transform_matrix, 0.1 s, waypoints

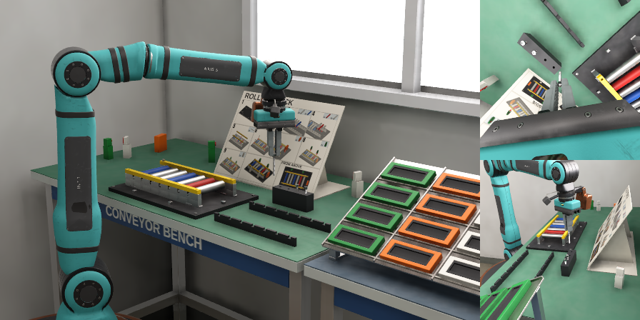R 608 -112 977, 0 0 -100, -96 28 0, 8. Base. Camera -496 -1936 1508, 46 85 -25, 88 -48 -1
matrix: -0.283 -0.959 0.002 0.608 -0.959 0.283 0.002 -0.112 -0.002 -0.002 -1.000 0.977; gripper: 0.008
base: 0.000 0.000 0.000

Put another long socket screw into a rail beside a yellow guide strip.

matrix: 0.235 -0.972 0.000 0.571 -0.972 -0.235 0.003 -0.074 -0.003 -0.001 -1.000 0.992; gripper: 0.000
base: 0.000 -0.001 0.000
